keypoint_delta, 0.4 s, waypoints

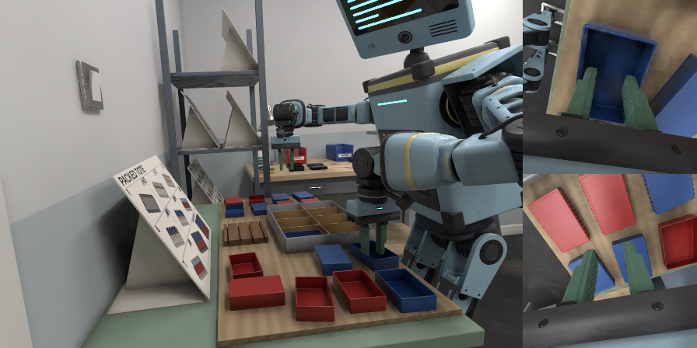R 90 170 1177, 0 100 0, -100 0 5, 29. L 247 304 679, 0 100 0, -97 0 -25, 30. Base. Camera 344, -1 16 99, 100 5 0

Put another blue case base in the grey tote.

R501500499498500500498500500 L500506500499500500499501500 B500500500
